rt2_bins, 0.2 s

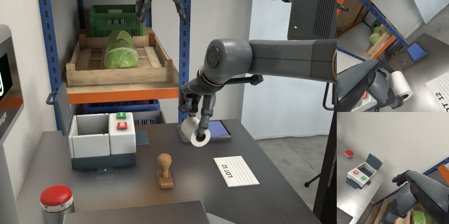R 498 -152 334, 0 0 -100, 100 0 0, 96, tips 17 -13 122, 29 106 124, 6 107 125, -18 107 121. L 451 83 109, 18 3 -98, -19 98 0, 41, tips 17 -7 124, 27 -85 125, 6 -45 63, -14 -43 57. Camera 635 839 482, -14 -90 -40, -99 15 0

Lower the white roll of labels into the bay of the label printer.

0 128 128 128 128 128 128 0 128 128 128 128 128 128 128 128 128 128 128 128 140 126 158 129 123 125 186 128 128 128 128 128 128 128 128 128 128 128 128
